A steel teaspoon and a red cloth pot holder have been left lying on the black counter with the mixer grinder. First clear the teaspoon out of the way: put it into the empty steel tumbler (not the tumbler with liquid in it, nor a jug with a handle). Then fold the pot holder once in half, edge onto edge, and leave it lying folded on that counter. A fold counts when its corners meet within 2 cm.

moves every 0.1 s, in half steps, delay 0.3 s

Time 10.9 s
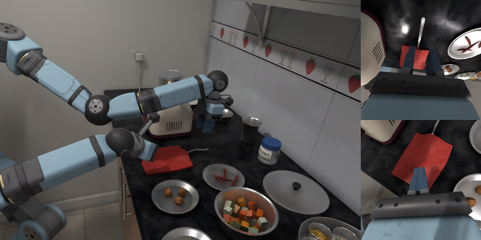C527 R488619432544557569584500446000e383607350 L530613463488599493547500412027e441594448

hold
R500518500 L500520500
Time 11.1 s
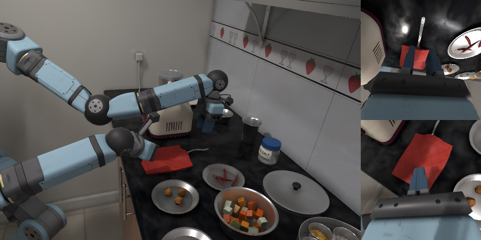C527 R488619432544557569584500446000e382607350 L530613463488599493547500412027e441594448

R500536500 L500540502
R500550500 L502560502
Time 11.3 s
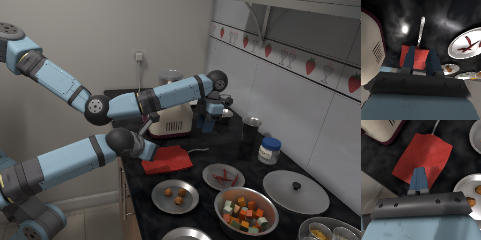C527 R488619432544557569584500446000e382607350 L530613463488599493547500412027e441594448

R500556500 L502572500
R500546500 L500570500
